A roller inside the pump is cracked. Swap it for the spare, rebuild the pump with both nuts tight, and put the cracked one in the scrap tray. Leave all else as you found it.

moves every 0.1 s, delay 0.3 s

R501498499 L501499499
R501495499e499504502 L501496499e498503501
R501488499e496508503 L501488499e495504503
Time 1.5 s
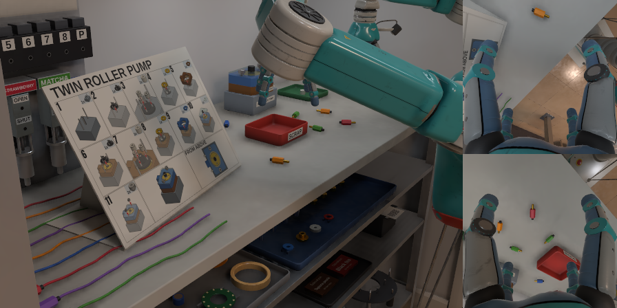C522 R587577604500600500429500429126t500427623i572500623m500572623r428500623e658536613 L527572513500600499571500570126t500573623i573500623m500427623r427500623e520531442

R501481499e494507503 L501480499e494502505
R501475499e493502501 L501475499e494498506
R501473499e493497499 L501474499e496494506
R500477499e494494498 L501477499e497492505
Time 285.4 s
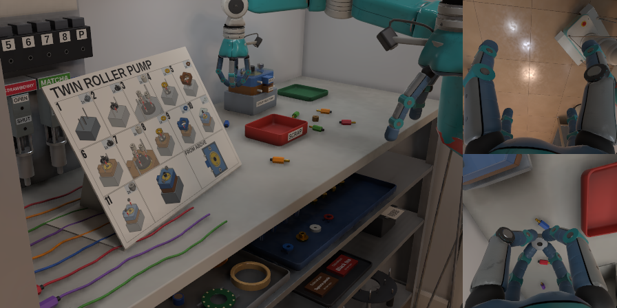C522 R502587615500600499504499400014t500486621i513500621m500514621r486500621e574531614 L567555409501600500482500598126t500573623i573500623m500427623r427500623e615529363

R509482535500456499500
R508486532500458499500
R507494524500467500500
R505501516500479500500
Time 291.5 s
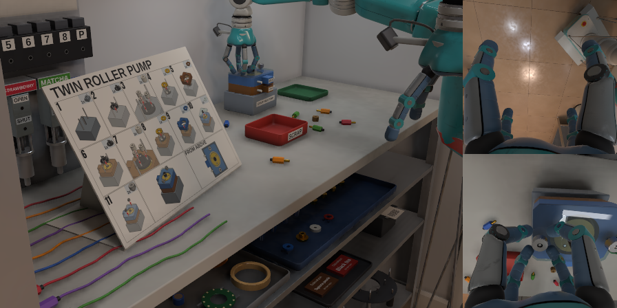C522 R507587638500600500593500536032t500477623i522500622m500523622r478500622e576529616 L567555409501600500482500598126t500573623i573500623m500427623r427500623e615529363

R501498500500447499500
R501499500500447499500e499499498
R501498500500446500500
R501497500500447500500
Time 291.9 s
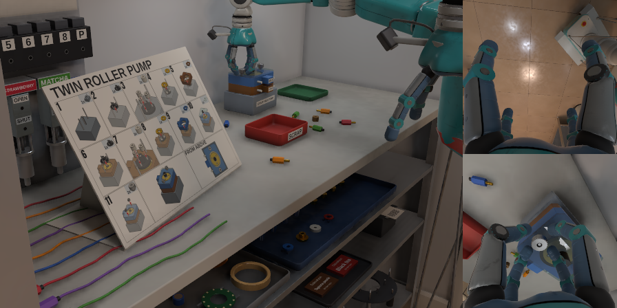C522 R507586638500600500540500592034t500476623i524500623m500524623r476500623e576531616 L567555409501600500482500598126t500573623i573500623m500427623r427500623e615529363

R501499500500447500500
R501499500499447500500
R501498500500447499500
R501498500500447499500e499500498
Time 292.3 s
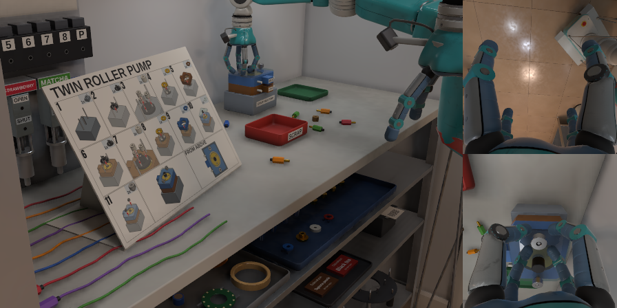C522 R507586638500600500462499593034t500476623i524500623m500524623r476500623e577531617 L567555409501600500482500598126t500573623i573500623m500427623r427500623e615529363

R500498500500446500500
R500498500500447500500
R502499500500447499500
R501498500500447499500
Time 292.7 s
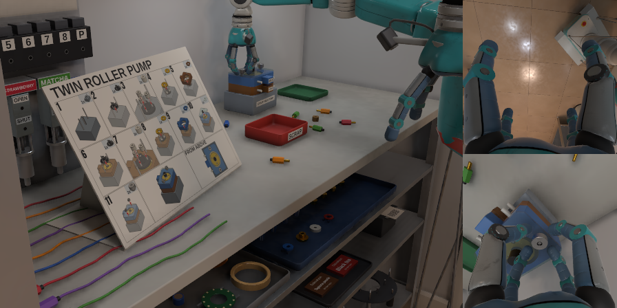C522 R507586638500600500407500537034t500476623i524500623m500524623r476500623e577531617 L567555409501600500482500598126t500573623i573500623m500427623r427500623e615529363

R501498500500447500500
R501499500499447500500e500499500
R501499501500446500500
R500498500500447500500
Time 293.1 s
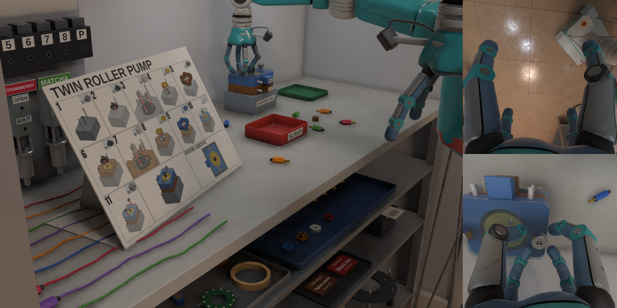C522 R507586638500600501408500460034t500476623i524500623m500524623r476500623e577532618 L567555409501600500482500598126t500573623i573500623m500427623r427500623e615529363

R501499500500447499500
R501499500500447499500
R501499500500447500500
R501498500500446500500e499498500
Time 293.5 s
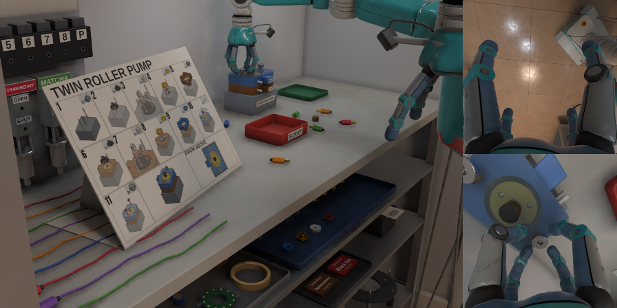C522 R507586638500600500465500406034t500476623i524500623m500524623r476500623e577533617 L567555409501600500482500598126t500573623i573500623m500427623r427500623e615529363

R501498500500447500500t500504500i496500500m500496500r504500500
R500498500500447500500t500511500i489500500m500489500r511500500
R501499501500451500500t500505498i494500498m500493498r507500498
R501499501500470500500t500502500i498500500m500498500r502500500
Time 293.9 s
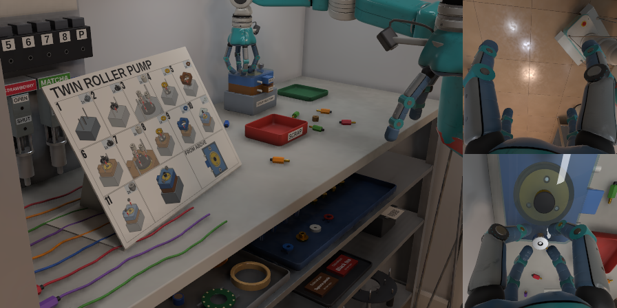C522 R507586638500600500543500410034t500476623i524500623m500524623r476500623e577533618 L567555409501600500482501598126t500573623i573500623m500427623r427500623e615529363

Rt500504500i496500500m500496500r504500500
Rt500503501i498500501m500502501r503500501
R501499500500505500500t500504500i496500500r504500500
R501499500500523500500t500504497i493500496m500492496r507500496
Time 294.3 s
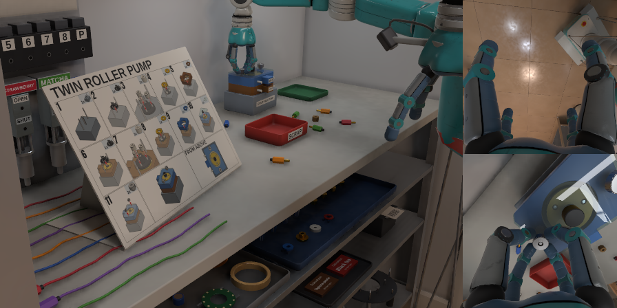C522 R507586638500600500585501447021t500483623i517500622m500517623r483500623e577534618 L567555409501600500482500598126t500573623i573500623m500427623r427500623e615529363

R501499500500542500500t500510494i484500491m500482491r516500491
R501499500500552500500t500516490i476500484m500475485r524500484e500497498
R501498500500553501500i477500485m500477486r523500485
R501497500500554501500m500478487
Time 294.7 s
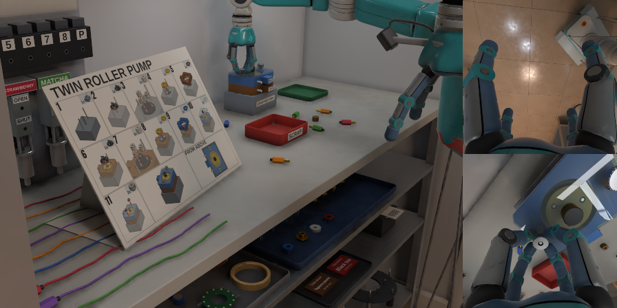C522 R507586638500600500570500429016t500486623i515500623m500516622r486500623e577534618 L567555409501600500482500598126t500573623i573500623m500427623r427500623e615529363

R501498500500554500500r522500486
R501498500500554500500
R500497500500553501500e500495498
R500497500500553501500
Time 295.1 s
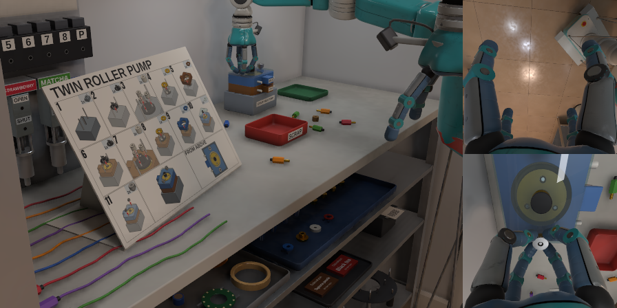C522 R507586638500600500497500400014t500487622i514500622m500514622r487500622e577533618 L567555409501600500482500598126t500573623i573500623m500427623r427500623e615529363

R500497499500554500500
R500498499500554500500
R500497499500553501500
R500497500501553501500
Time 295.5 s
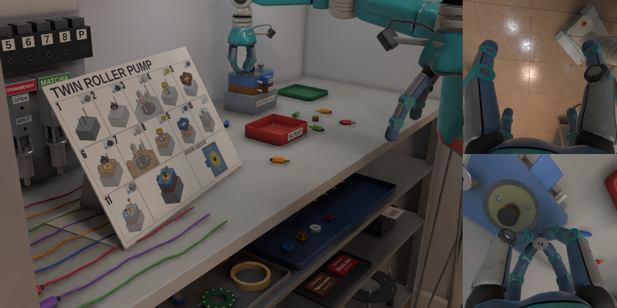C522 R508586638500600500427500432014t500487622i514500622m500514622r487500622e577532617 L567555409501600500482501598126t500573623i573500623m500427623r427500623e615529363

R500497500500554501500
R500497500500554501500e499497499
R499497500500554501500i478499486r522499486
R499497500500553501500i478499486r521499486
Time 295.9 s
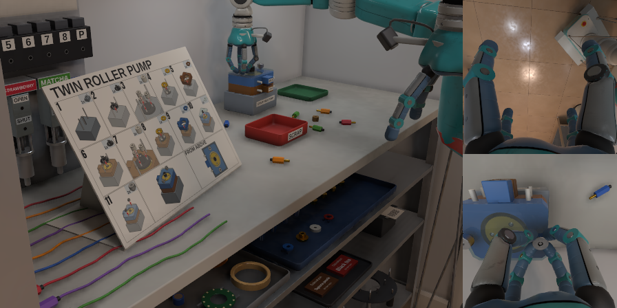C522 R508586638500600500400500506014t500487622i514500622m500514622r487500622e577532617 L567555409501600500482500598126t500573623i573500623m500427623r427500623e615529363

R499497500500553501500i478499486r522499486
R499497500500554501500i478498486r522498486e499496498
R499497500501554501500i478498486r522498486
R499497500501553501500i478498486r522498486
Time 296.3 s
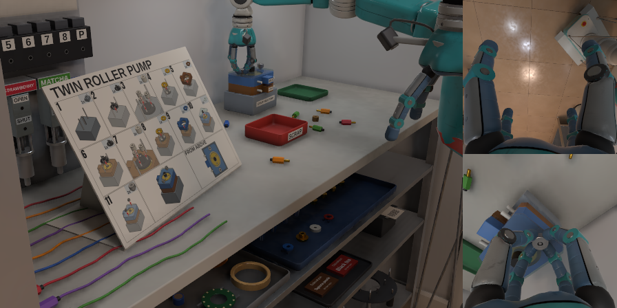C522 R508586638500600500435500576013t500487622i514500622m500514622r487500622e577531617 L567555409501600500482500598126t500573623i573500623m500427623r427500623e615529363

R499497501500553501500i478498487r522498486
R500497501500554501500i478498487r522498486
R500497501500554501500i479498487r522498486e499495498
R500497501500554501500i478498486r522498485
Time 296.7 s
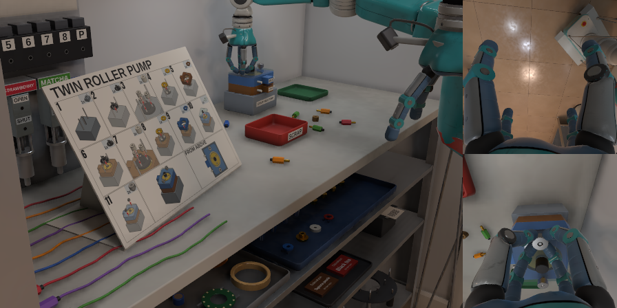C522 R508586638500600500509500600014t500487622i514500622m500514622r487500622e577530617 L567555409501600500482500598126t500573623i573500623m500427623r427500623e615529363

R500497501501554501500t500512494i483498491m500483491r517498490
R500497501501553500500t500504498i494499497m500494497r506499497
R500497501500550500500t500499500i501500500m500501500r499500500
R500497501500532501500t500498500i502500500m500502500r498500500
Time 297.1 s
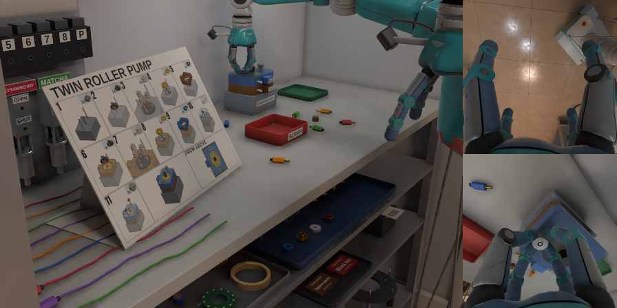C522 R508586638500600500578500562014t500487622i514500622m500514622r487500622e577529616 L567555409501600500482500598126t500573623i573500623m500427623r427500623e615529363

Rt500497500i503500500m500502500r497500500
Rt500496500i504500500m500503500r497500500
R501499500t500493500i507500500m500507499r492500499
Rt500493500m500506500r493500500
